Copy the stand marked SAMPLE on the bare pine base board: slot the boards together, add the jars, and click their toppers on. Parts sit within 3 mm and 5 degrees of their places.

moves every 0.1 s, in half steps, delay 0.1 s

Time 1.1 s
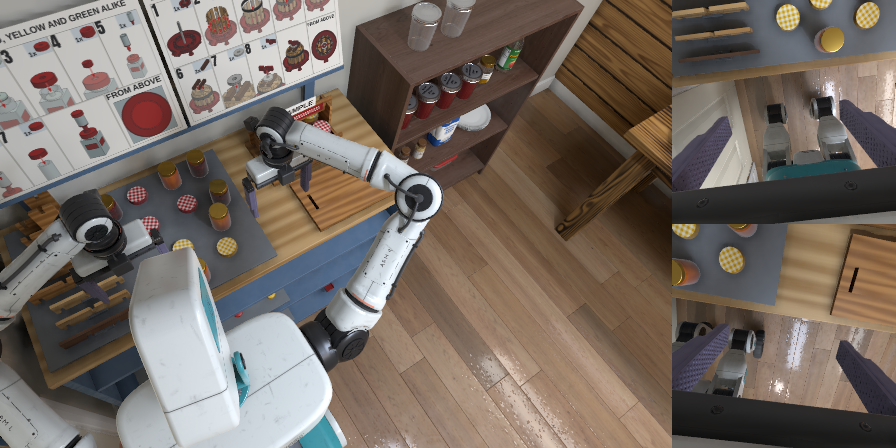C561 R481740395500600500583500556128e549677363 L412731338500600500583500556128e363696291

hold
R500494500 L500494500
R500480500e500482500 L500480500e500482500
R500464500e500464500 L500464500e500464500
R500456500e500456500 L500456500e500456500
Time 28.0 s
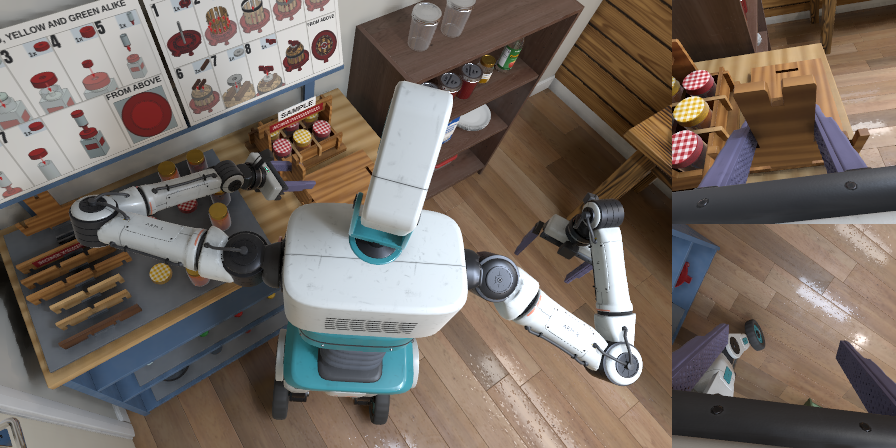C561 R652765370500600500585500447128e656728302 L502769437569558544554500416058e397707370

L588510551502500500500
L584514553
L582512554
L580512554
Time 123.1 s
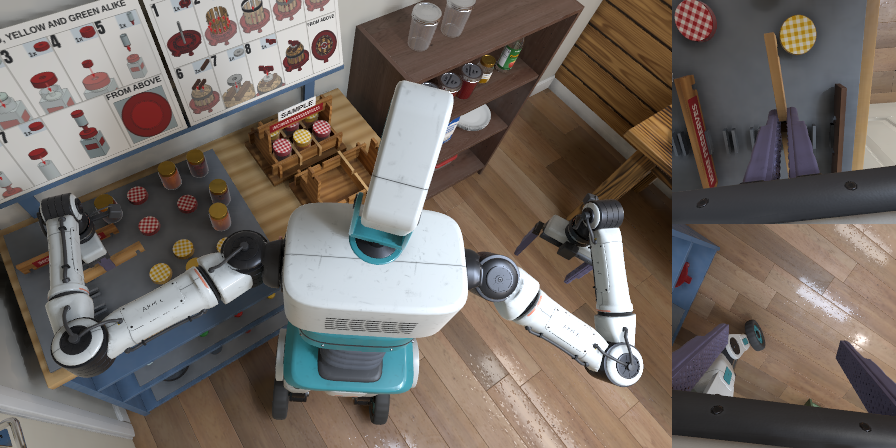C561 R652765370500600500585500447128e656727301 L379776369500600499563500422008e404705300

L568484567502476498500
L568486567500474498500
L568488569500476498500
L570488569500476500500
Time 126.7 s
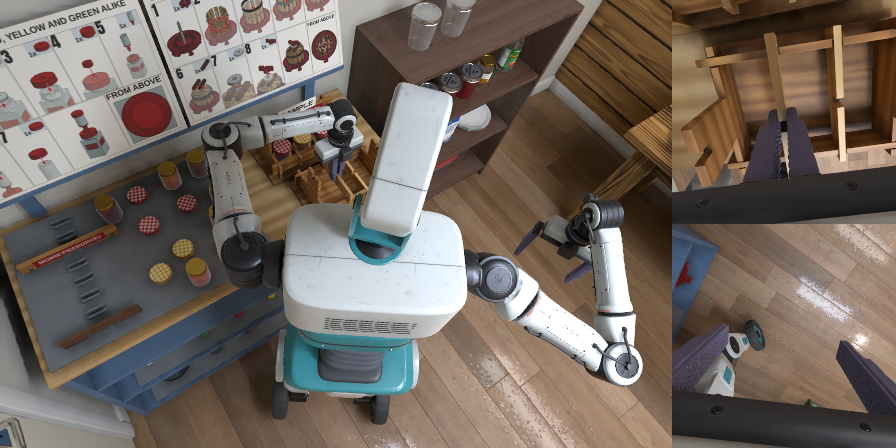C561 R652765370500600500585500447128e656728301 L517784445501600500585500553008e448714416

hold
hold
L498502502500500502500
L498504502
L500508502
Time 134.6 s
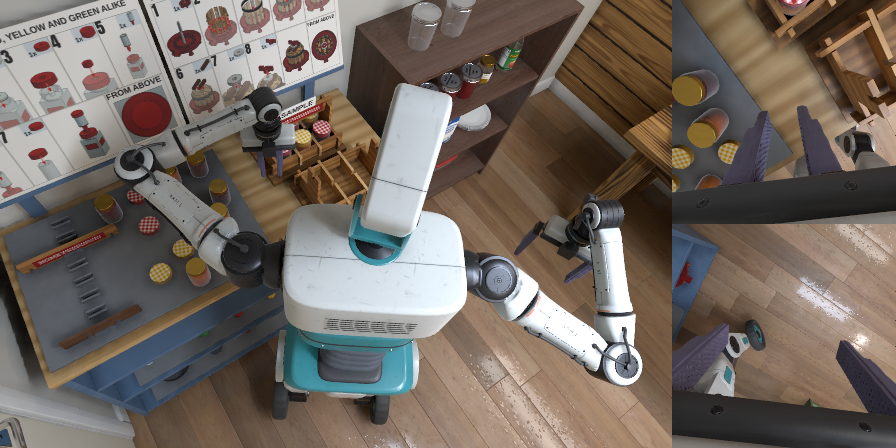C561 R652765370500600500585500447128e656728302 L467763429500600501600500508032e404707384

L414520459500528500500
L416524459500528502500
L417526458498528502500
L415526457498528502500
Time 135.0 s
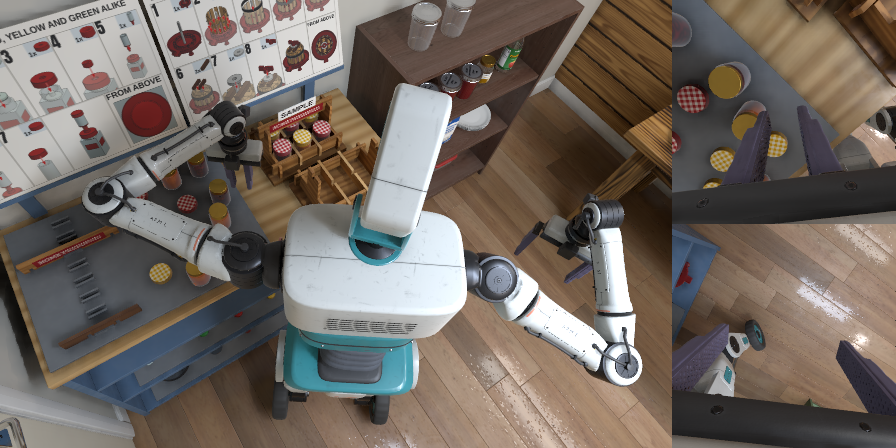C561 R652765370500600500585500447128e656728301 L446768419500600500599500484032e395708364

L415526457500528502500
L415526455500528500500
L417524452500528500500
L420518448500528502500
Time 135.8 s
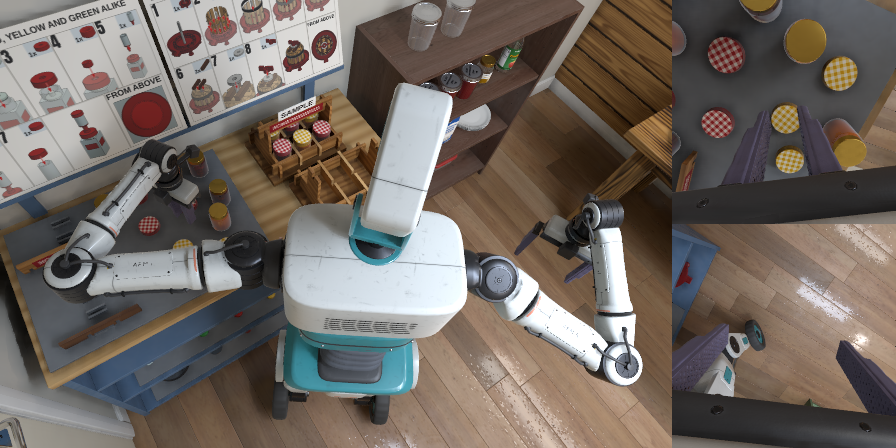C561 R652764370500600500585500447128e656727301 L412776398501600500586500448032e394705322

L434512427500524502500
L437508426500524500500
L437506424500522500500e535496430
L439504424498522502500
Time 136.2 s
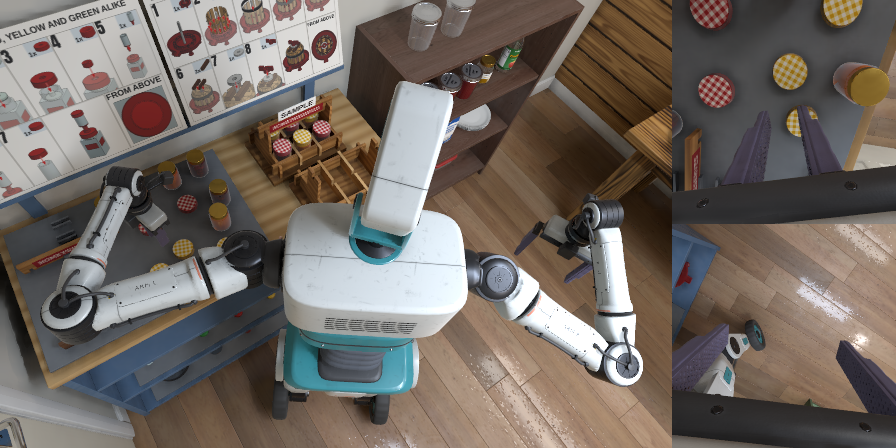C561 R652765370500600500585500447128e656727301 L398778382501600501575500434032e401703305

L439506424500522502500
L441512424500522502500e537498448
L443516422500522502500
L447518419498518500500
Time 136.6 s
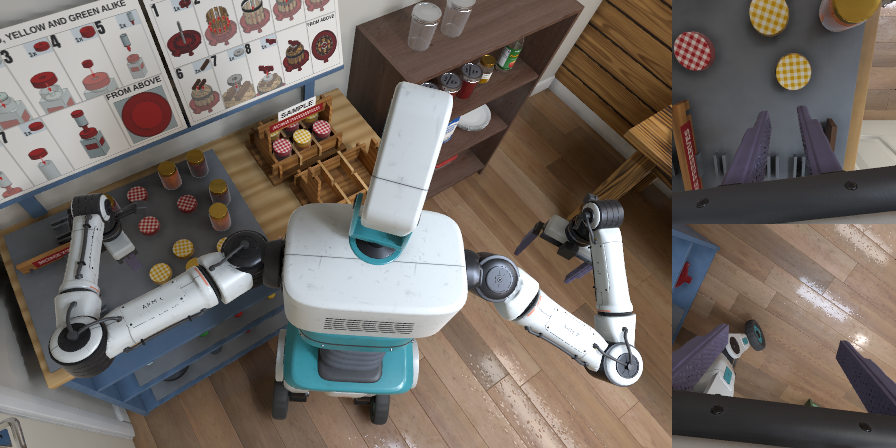C561 R652765370500600500585500447128e656728302 L385781365500600501563500423032e409702293

L452522417498512500500e533504462
L456526416500508502500
L460526414500506502500
L466526417500506502500
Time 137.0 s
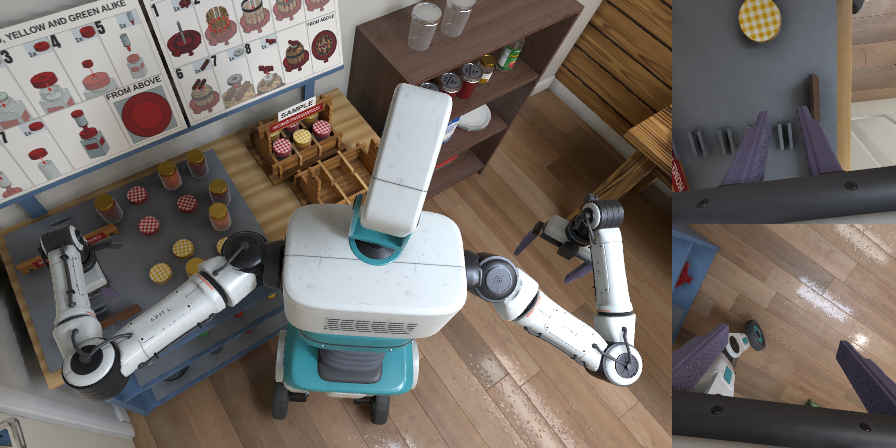C561 R652765370500600500585500447128e656728302 L373786345500600500556500417032e416703285

L476522433
L486516452500502500500
L493508475498502500500e509508491
hold
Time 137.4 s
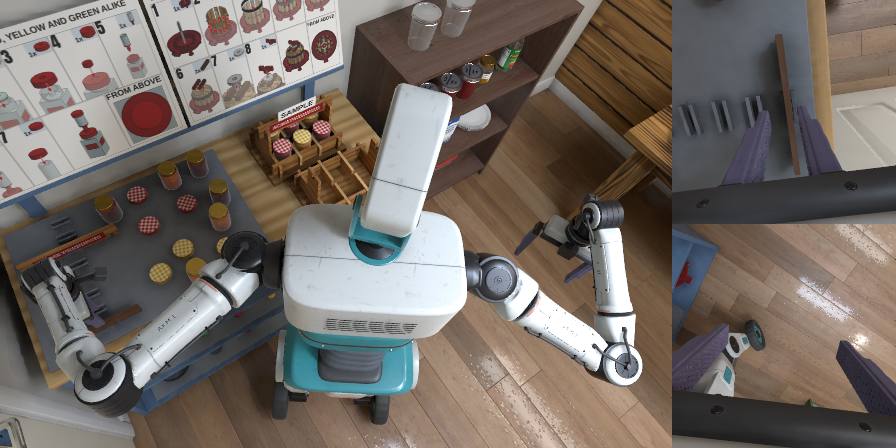C561 R652765370500600500585500447128e656727301 L370790334500600501554500416032e420704281

hold
hold
L496510500
L494526497
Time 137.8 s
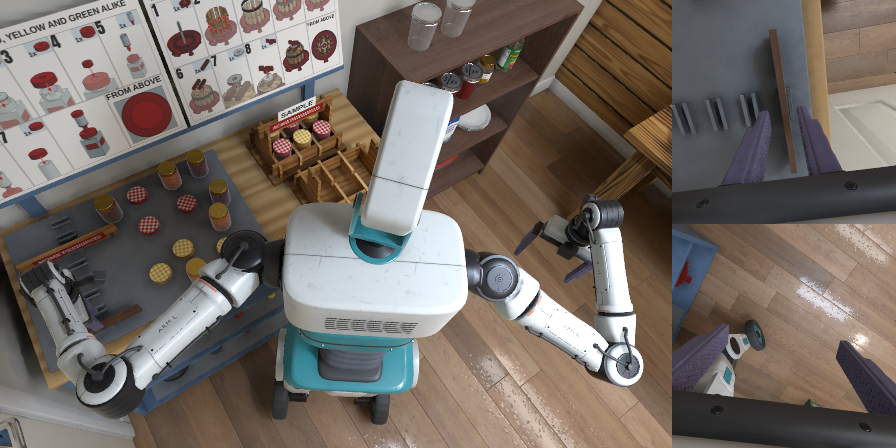C561 R652765370500600500585500447128e656727301 L369790334500600500554500416032e420705282

L496542500e491494507
Re502506502 L498550502e484478514
L500544500e484480516
L500532498
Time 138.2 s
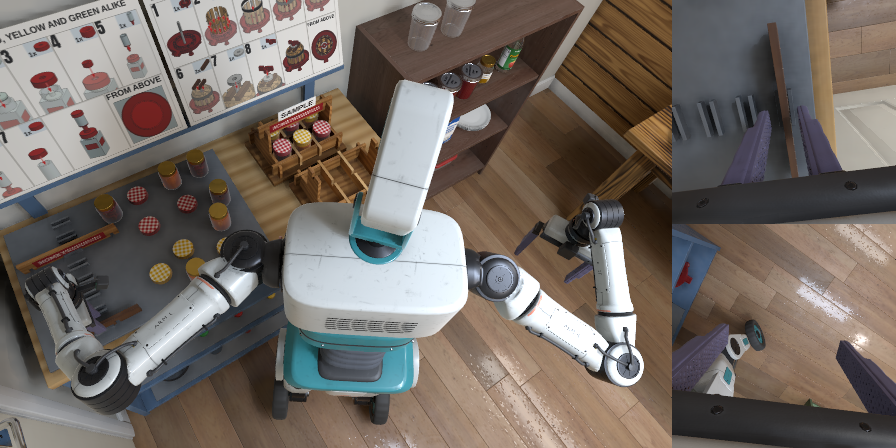C561 R652765370500600500585500447128e656728301 L369800333500600500554499416032e417703285

L498514498e496496503
L500504500
hold
L500502500500500502468
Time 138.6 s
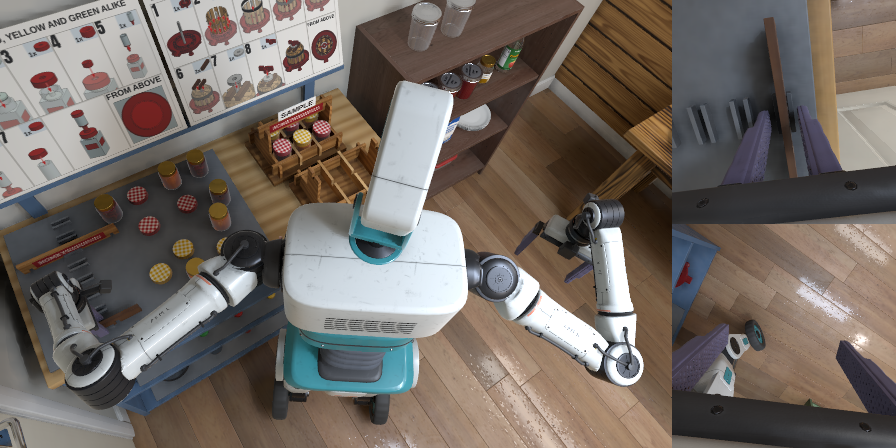C561 R652765370500600500585500447128e656727301 L369803333500600500554500416032e416702285

L500500500
hold
hold
hold
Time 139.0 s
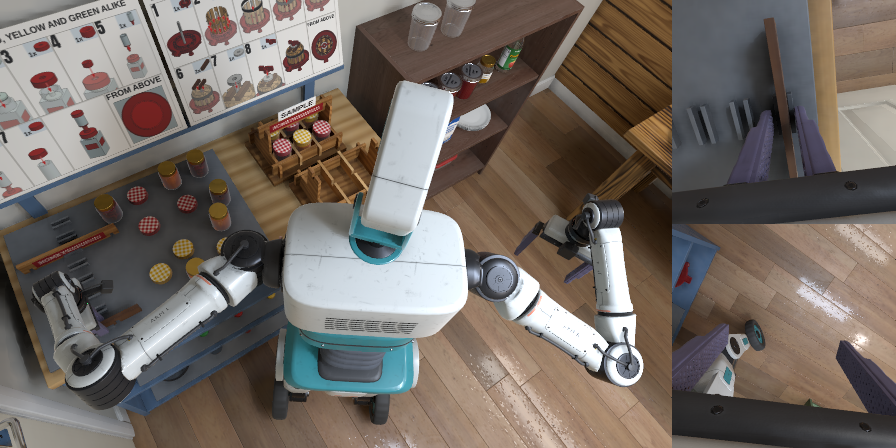C561 R652765370500600500585500447128e656727301 L369803333499600499554500416008e416702285

hold
hold
hold
L500490502e500488502
L500482502e500478504
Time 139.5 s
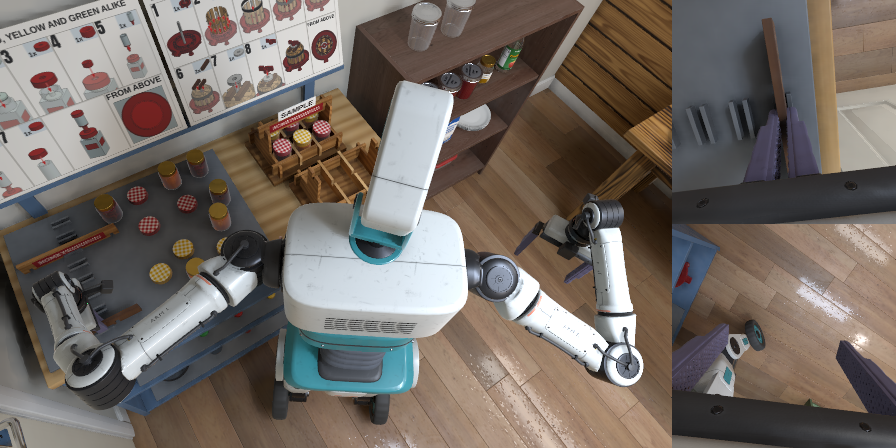C561 R652765370500600500585500447128e656727301 L369802333499600499554500416008e416701285

L500476502e502474502
L498474504e502474502
L495466505
L495458511
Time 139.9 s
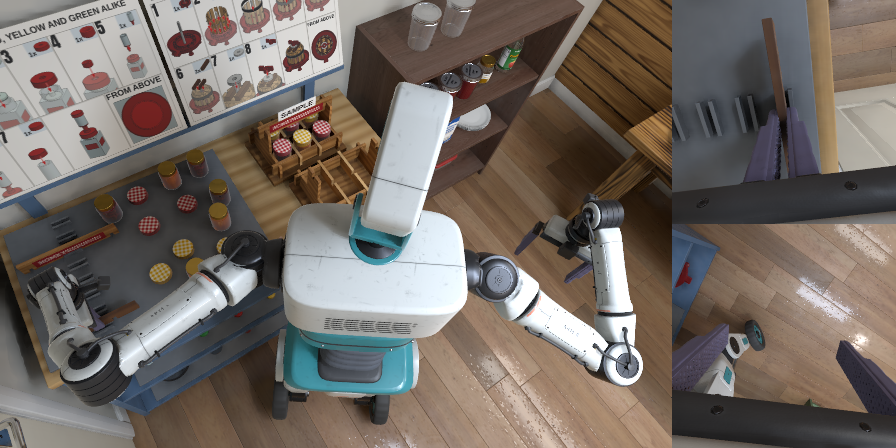C561 R652764370500600500585500447128e656727301 L368796334499600500554500416008e416696286

L487438523
L485426538
L503436559500500498500
L525454576
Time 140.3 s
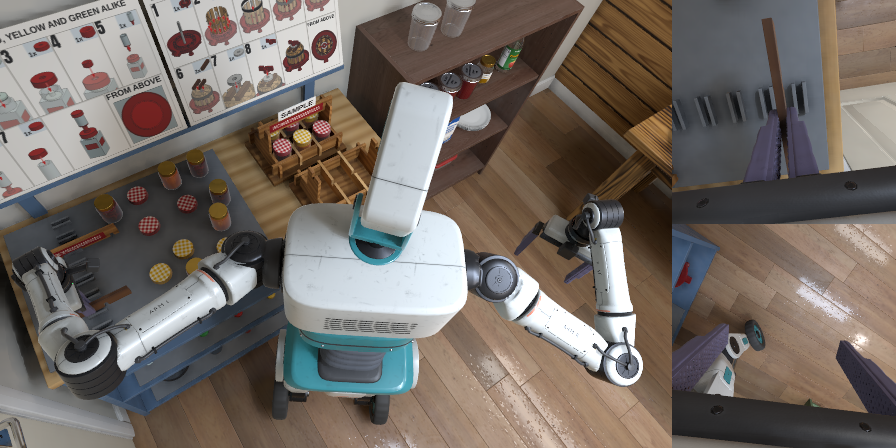C561 R652765370500600500585500447128e656727301 L367782342500600500554500416008e415691289

L540468584
L548476583
L556484581
L559488580
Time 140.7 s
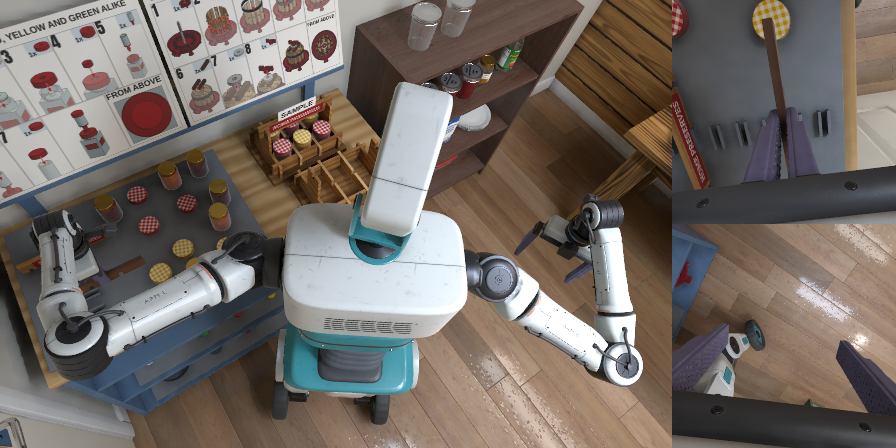C561 R652765370500600500585500447128e656727301 L377776360499600499554500416008e410688296

L561492580e471508537
L563494580
L563496576
L565498575
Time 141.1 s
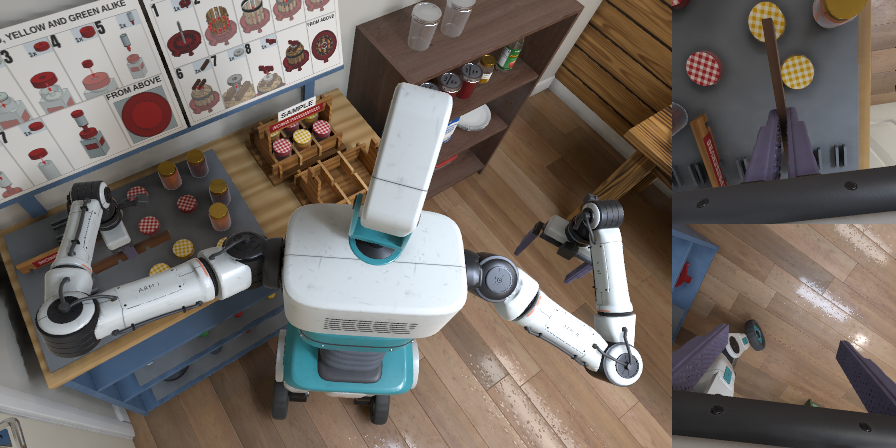C561 R652765370500600500585500447128e656728301 L391775378500600499554500416008e403689306

L566498573
L564498570
L566498571
L570498569
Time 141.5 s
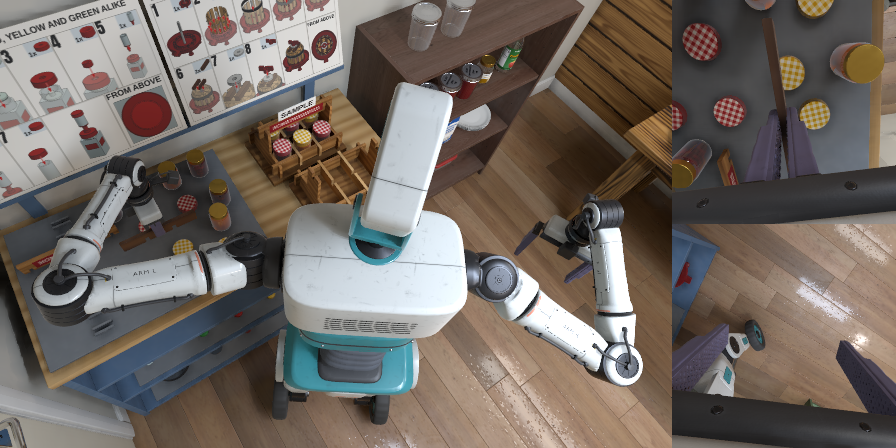C561 R652765370500600500585500447128e656728301 L406774393500600500554500416008e396693320

L572500567
L575500564
L577500560
L582500556
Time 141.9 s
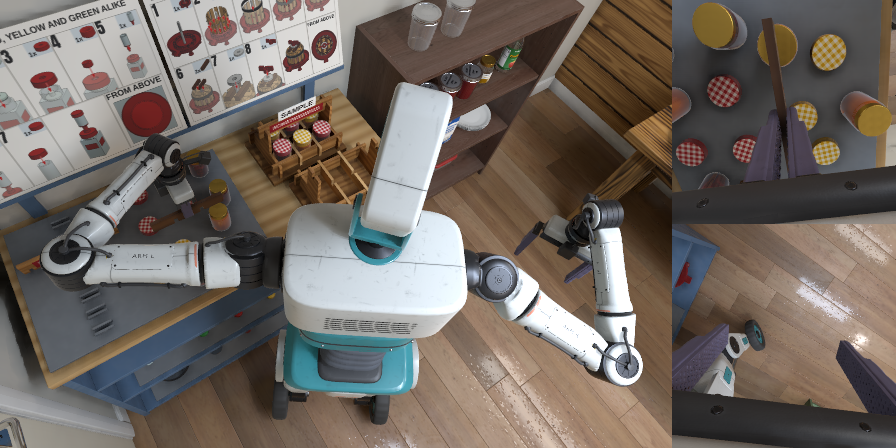C561 R652765370500600500585500447128e656728301 L422774407500600500554500416008e392702339

L582502554
L584502553
L584502553e518540599
L584502553502500500500
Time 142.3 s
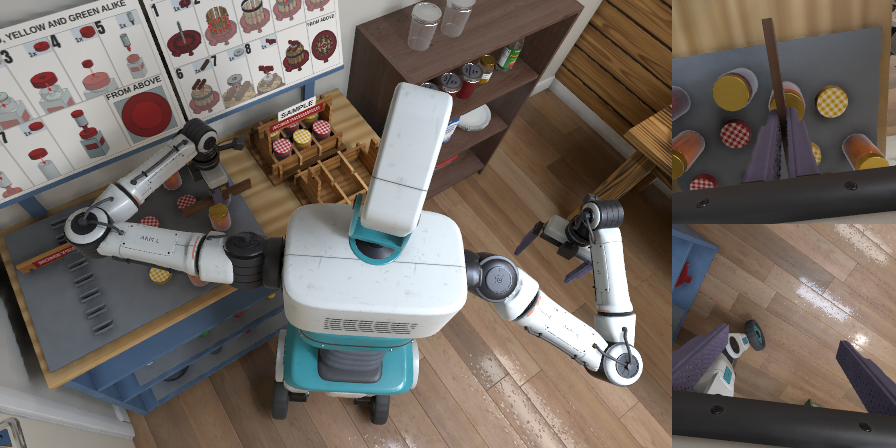C561 R652764370500600500585500447128e656727301 L441775419500600500554500416008e394712360

L582502552
L582502552
L582500552e549520593
L584498551
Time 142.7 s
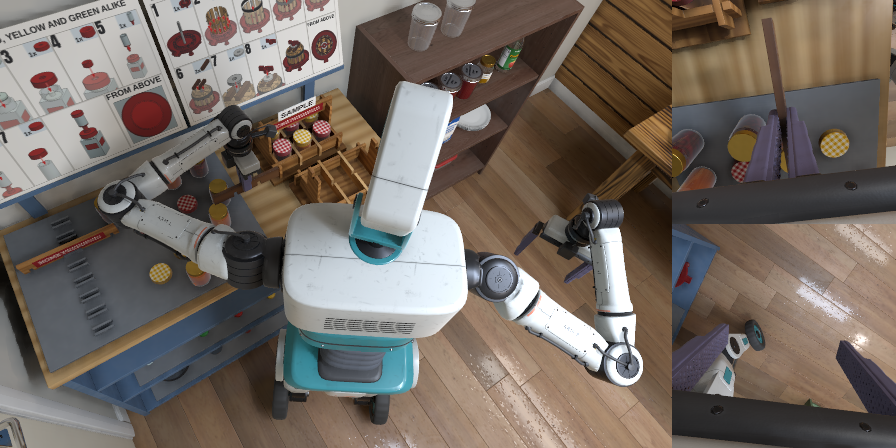C561 R652765370500600500585500447128e656728301 L459775430499600500554500416008e403719381

L584498553
L582502552
L582504554
L582506554
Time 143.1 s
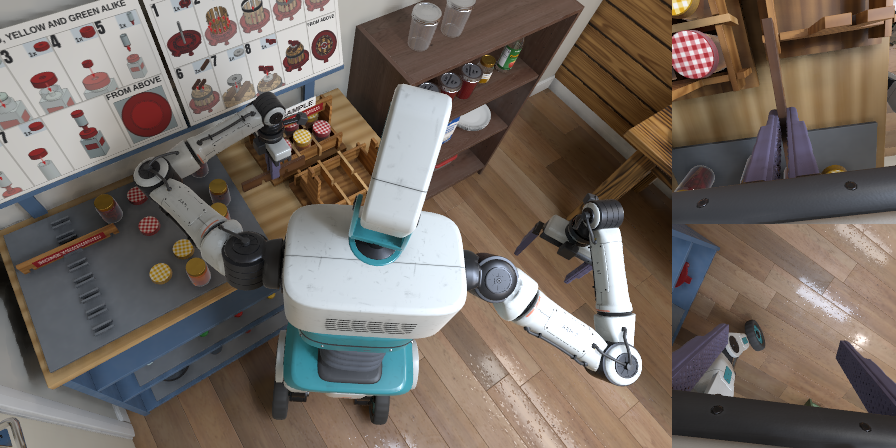C561 R652764370500600500585500447128e656728302 L477775442499600500554500416008e418722398

L586508553
L591508549
L591510545
L590514541
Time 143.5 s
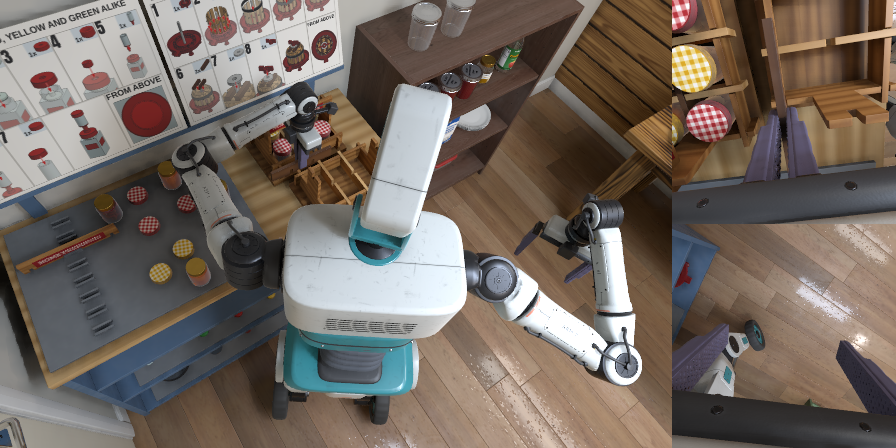C561 R652765370500600500585500447128e656728302 L497777452499600499554500416008e437723411

L588516539
L584516535
L569514527e570492521
L550510520
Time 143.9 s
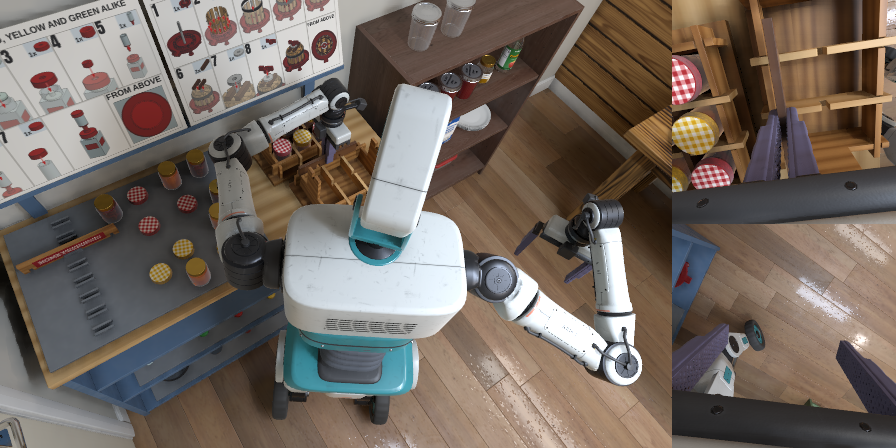C561 R652765370500600500585500447128e656728302 L515780459499600499554500416008e455723416

L525506511
L508502503
L500500500
hold
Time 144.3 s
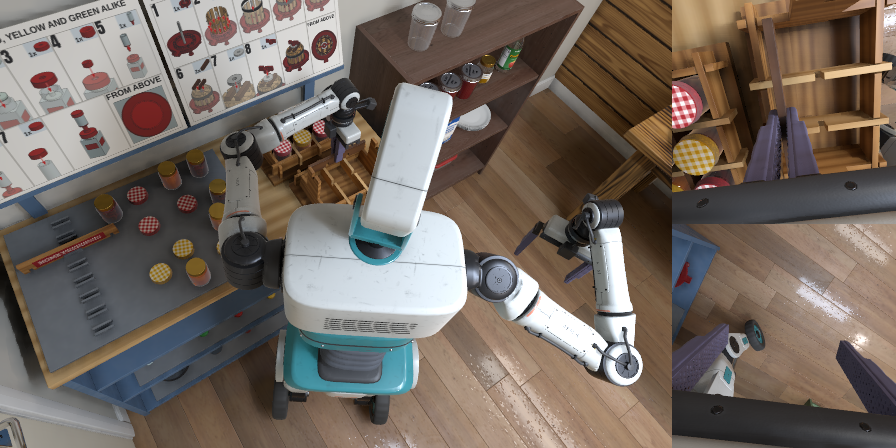C561 R652765370500600500585500447128e656728301 L518781461500600500554501416008e458722417

L500500498
L503502492500500502500
L504502484
L511502475
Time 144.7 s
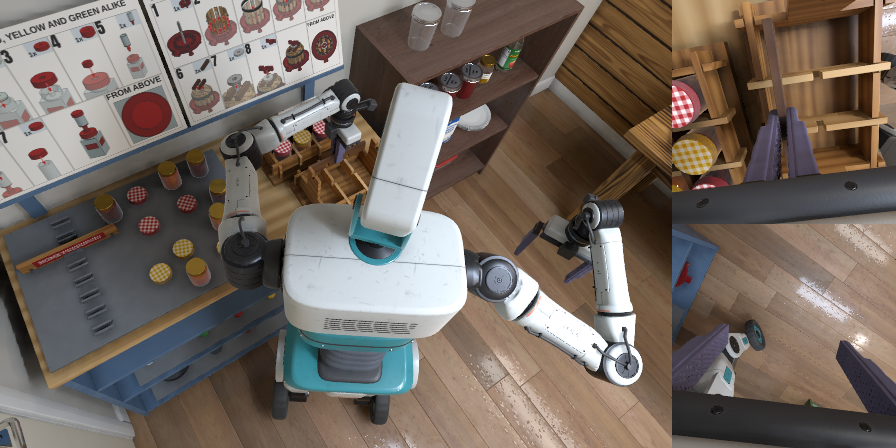C561 R652765370500600500585500447128e656728301 L519781459499600501554501416008e458723417

L516502468498500500500
L523502464
L524502467
L517504474
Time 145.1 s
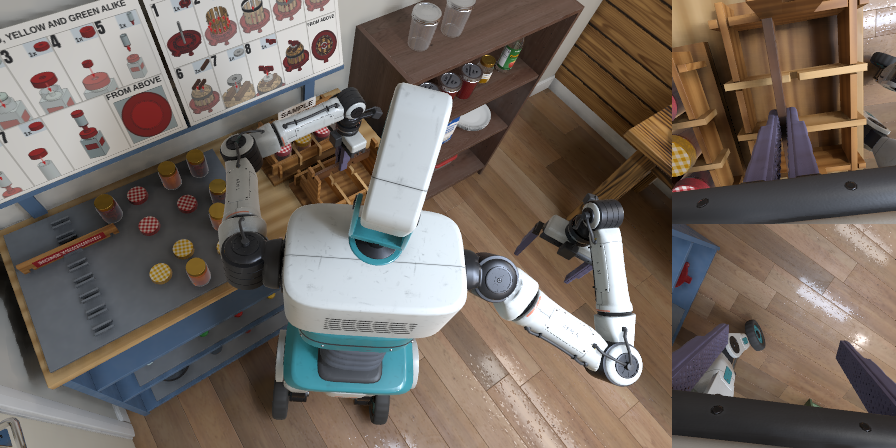C561 R652765370500600500585500447128e656728301 L523782452499600500554501416008e458725417

L510506483
L503510492
L500512498
hold
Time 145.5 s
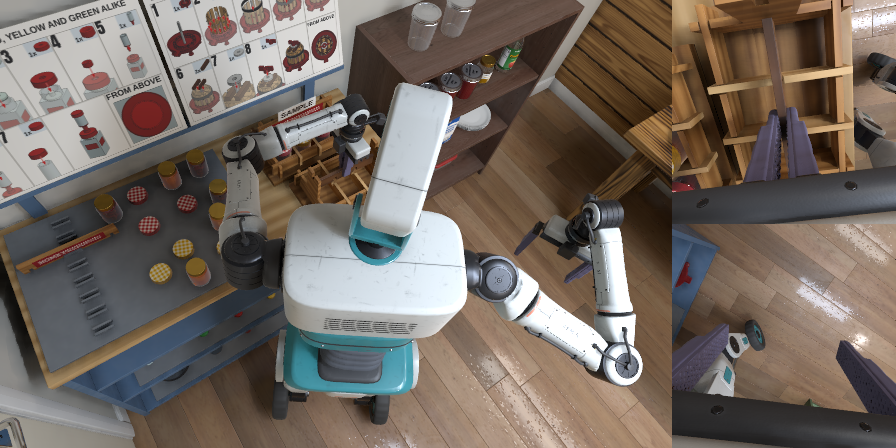C561 R652765370500600500585500447128e656728301 L524784450499600500554500416008e458726416

hold
hold
L500502500
L500504500
L500506502
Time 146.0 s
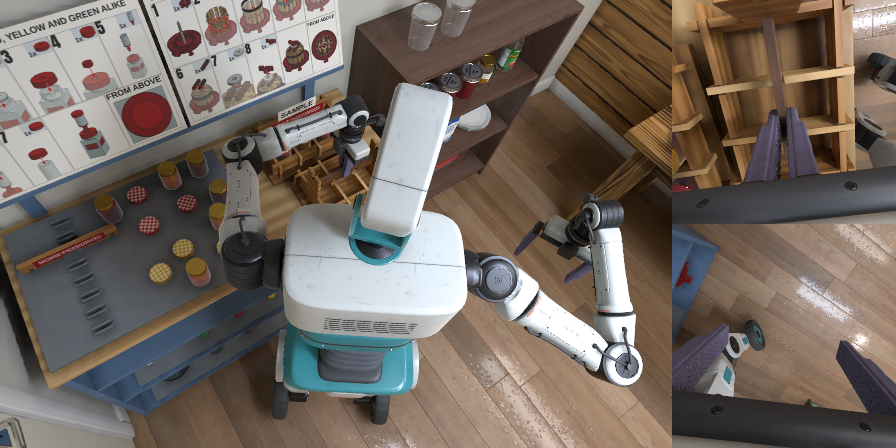C561 R652765370500600500585500447128e656728301 L524785450499600500554500416008e458726416

L500508502
L502510500
L500512500
L500512500
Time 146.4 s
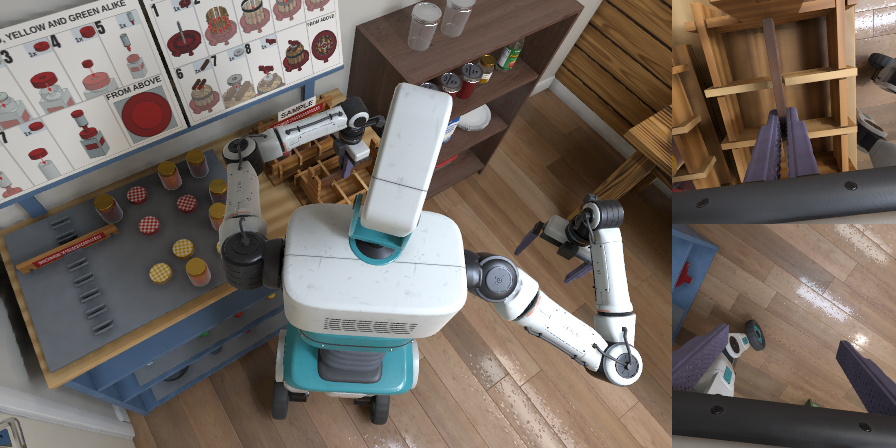C561 R652765370500600500585500447128e656728301 L525787450499600500554500416008e459727416

L500510500
L500510500
L500510500
L500510500
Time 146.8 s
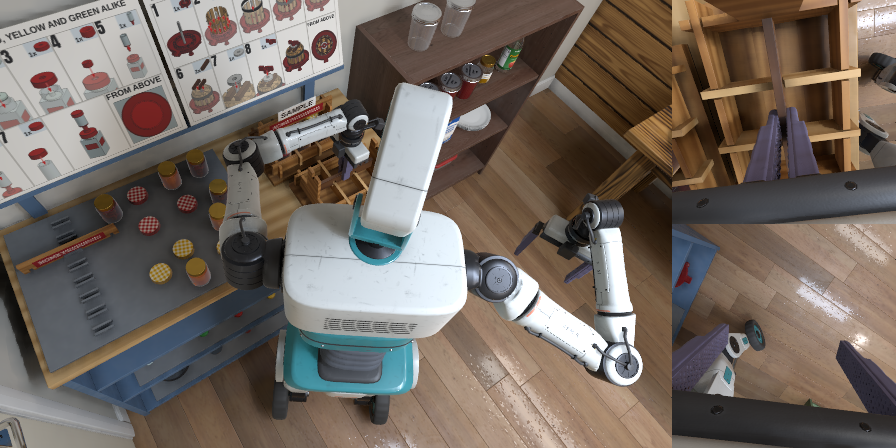C561 R652765370500600500585500447128e656728301 L525789450499600500554500416008e459728416

L500508500
L500508500
L500510500
L500512500
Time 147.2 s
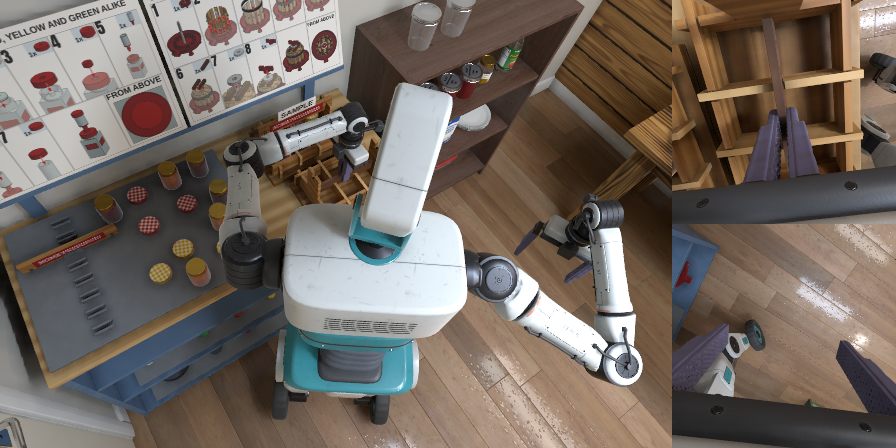C561 R652765370500600500585500447128e656728301 L525791450499600500554500416008e459729415

L500510500
L500510500
L500510500
L502508500
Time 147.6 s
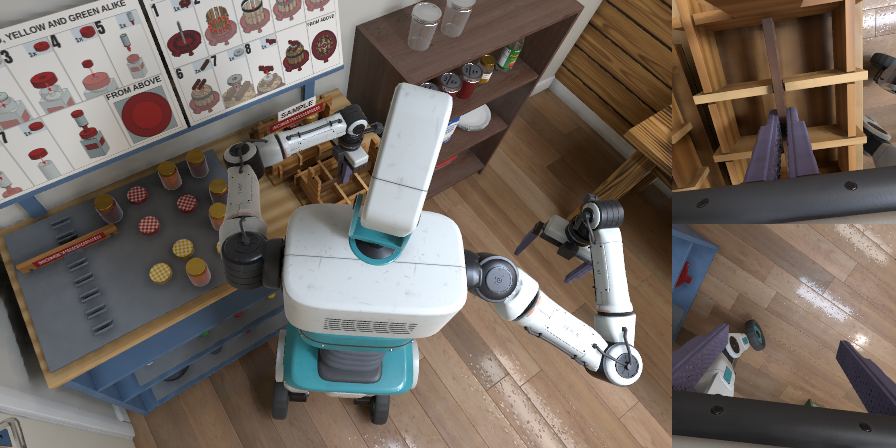C561 R652765370500600500585500447128e656728301 L525794450499600500554500416008e459731415

L502508502
L502510502
L502510500
L502510500
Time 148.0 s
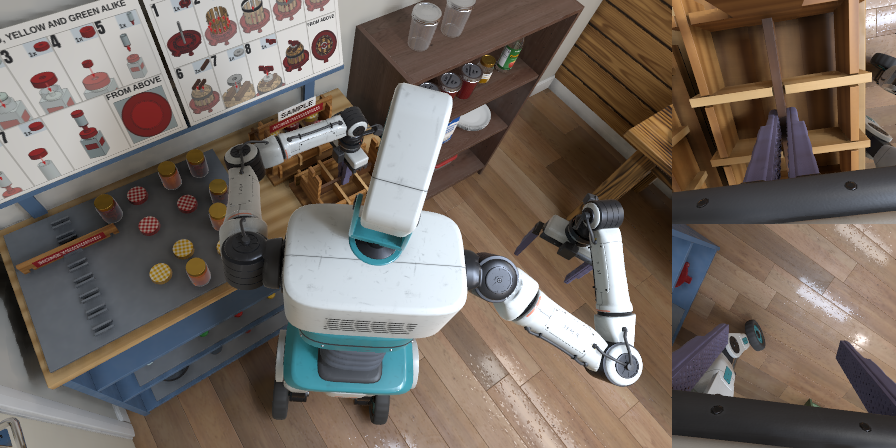C561 R652765370500600500585500447128e656728301 L525795450499600500554500416008e459731415

L500512500
L500500500
hold
hold
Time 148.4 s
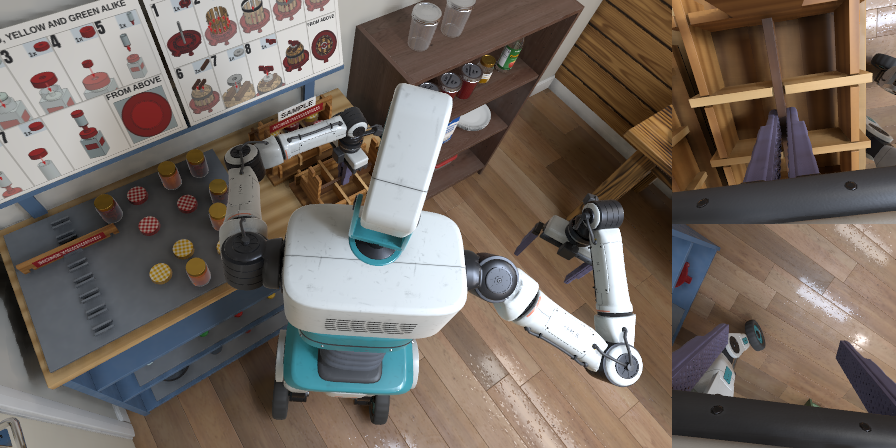C561 R652765370500600500585500447128e656728301 L525795450499600500554500416008e459731415

hold
hold
hold
L500500500500500500524
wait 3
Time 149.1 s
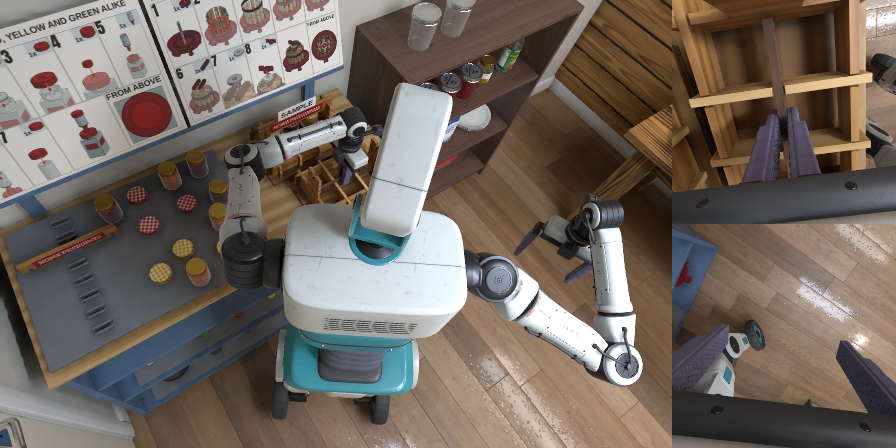C561 R652765370500600500585500447128e656728301 L525795450499600500554500416031e459731415

hold
hold
L500490498
L500456498
L500426500
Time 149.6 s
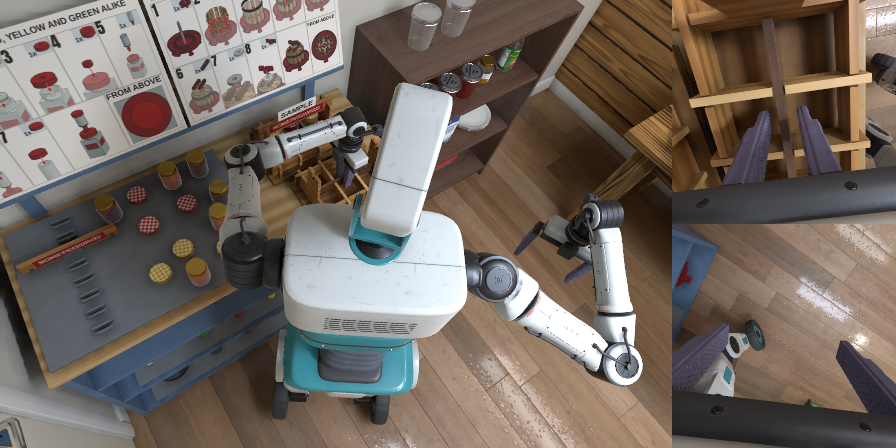C561 R652765370500600500585500447128e656728301 L525791450499600500554500416032e459730415

L500414500
L500426498
L500458500
hold
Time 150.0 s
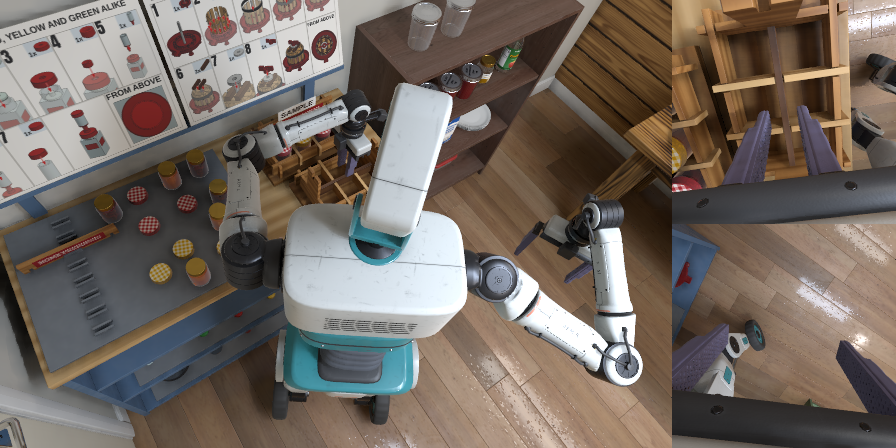C561 R652765370500600500585500447128e656728301 L525777450499600500554500416032e459723417

hold
hold
L484496512
L463492526
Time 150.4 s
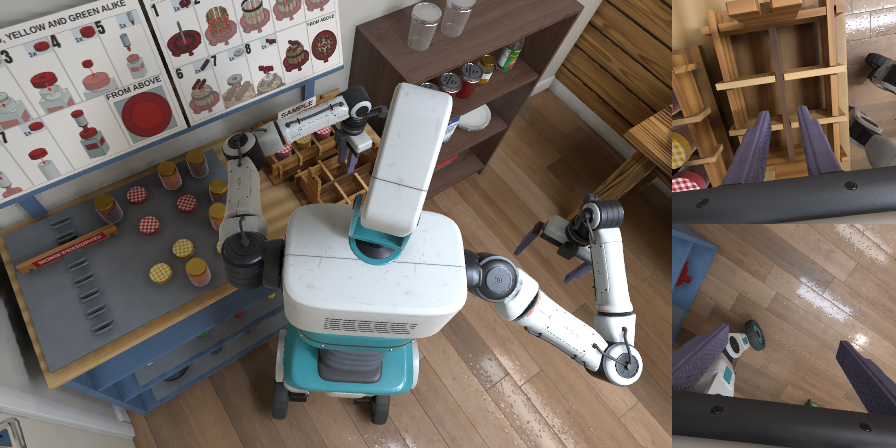C561 R652765370500600500585500447128e656728301 L525776450499600500554500416032e459723417

L437486535
L419484534
L408490513e430490483
L401496488
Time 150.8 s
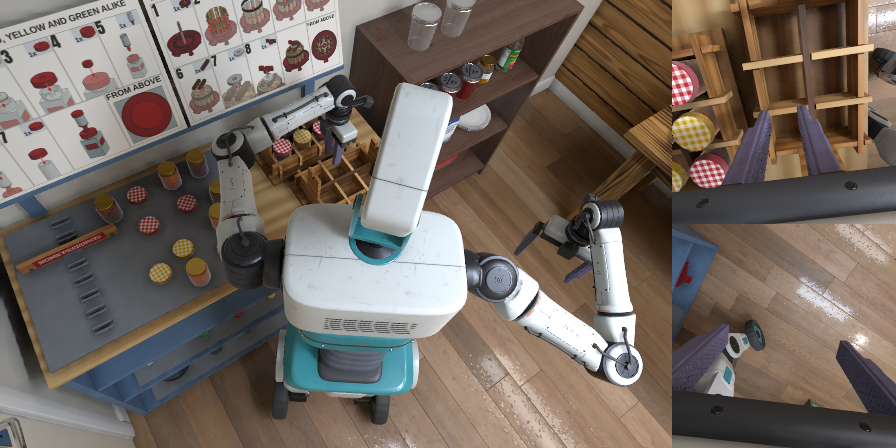C561 R652765370500600500585500447128e656728301 L510773457499600500554500416032e447721415

L403498472e408490464
L408500464e410482459
L410500461
L411500457
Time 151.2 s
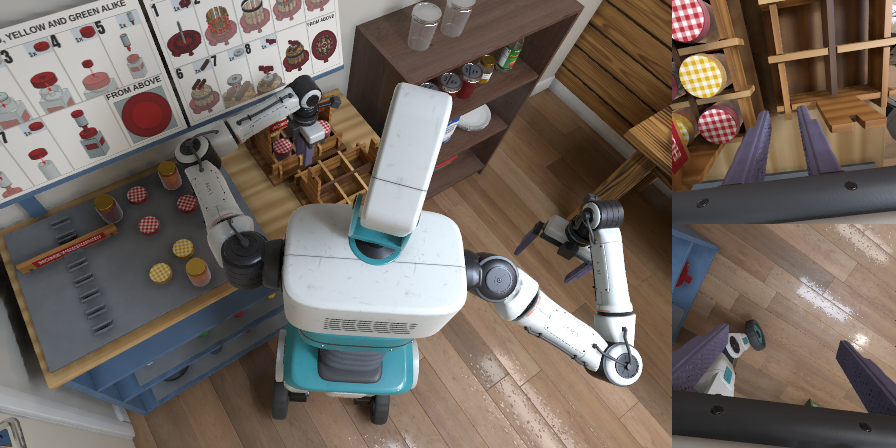C561 R652764370500600500585500447128e656727301 L489773451499600500554501416032e427719406

L411500455
L411502457
L411502457
L413504455
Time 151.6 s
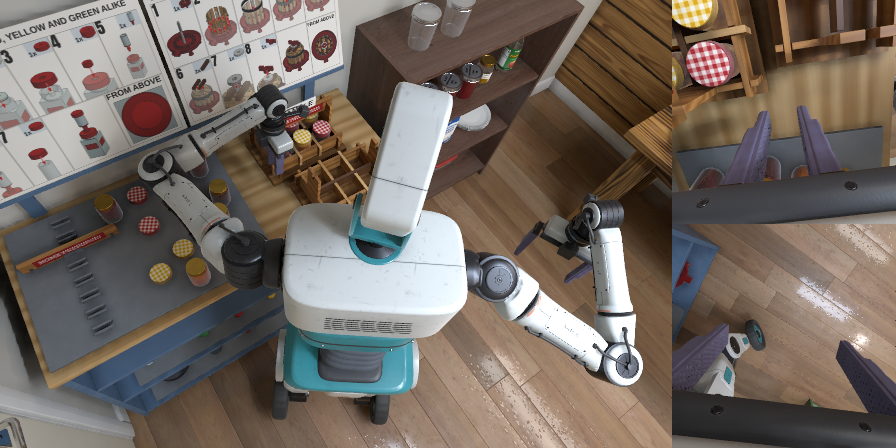C561 R652765370500600500585500447128e656727301 L467773440499600500554501416032e411718391

L415504455
L415506453
L415506453
L413506453
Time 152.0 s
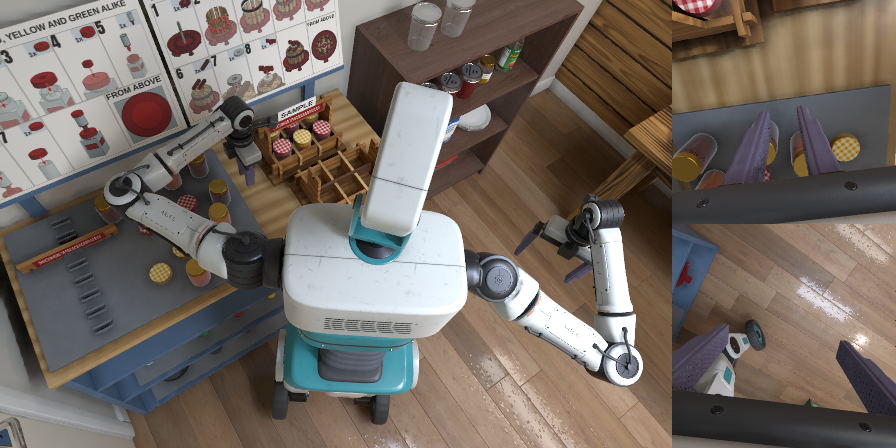C561 R652765370500600500585500447128e656727301 L450774431499600500554501416032e399715373

L413508453
L415508453
L417506454
L417506454
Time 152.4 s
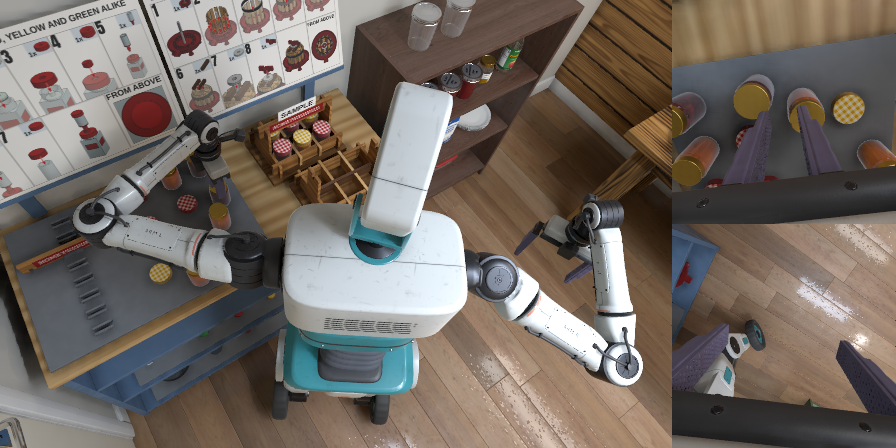C561 R652765370500600500585500447128e656727301 L431776421499600500554500416032e393709354

L415506451
L411506451
L411508453502500502500e503472426
L413508453
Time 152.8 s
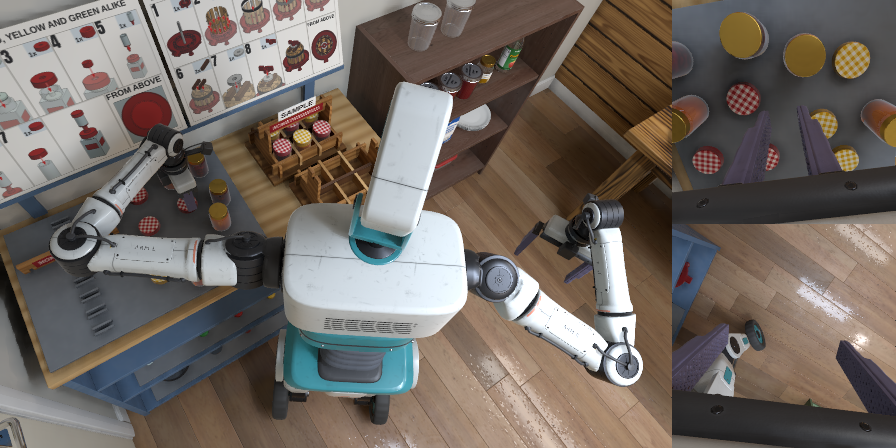C561 R652765370500600500585500447128e656727301 L412777411499600500554500416032e392702337

L415508451504500502500
L416512449
L415514451504500502500
L415516453
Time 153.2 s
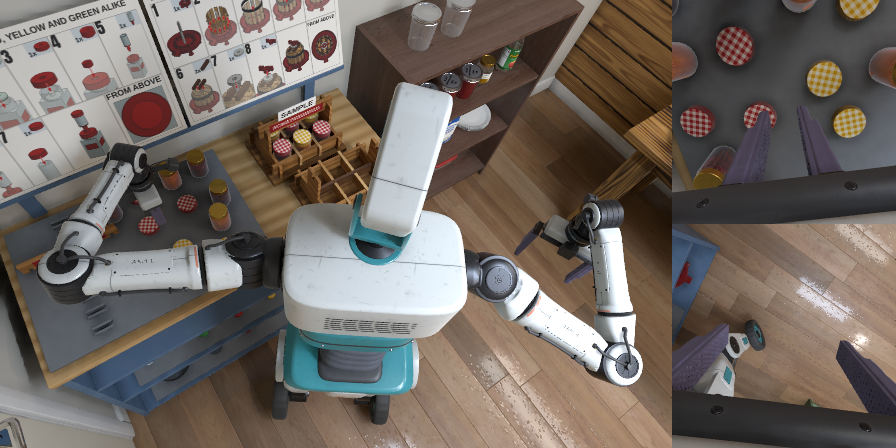C561 R652765370500600500585500447128e656728301 L393780400498600502554503416032e395696323

L415518453504500502500
L413520455e510498471
L411522455504500502500
L413522457
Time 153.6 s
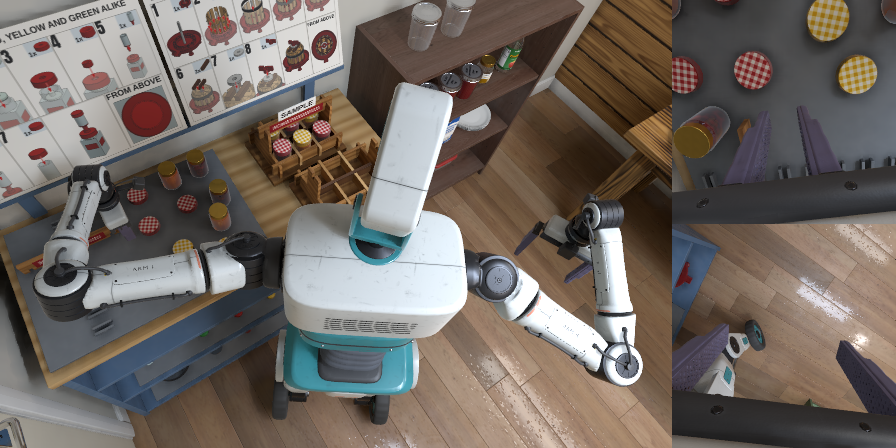C561 R652765370500600500585500447128e656728301 L374784390497600505553506416032e397695317

L413520455502500502500
L412520459502500502500
L411524467
L415528473
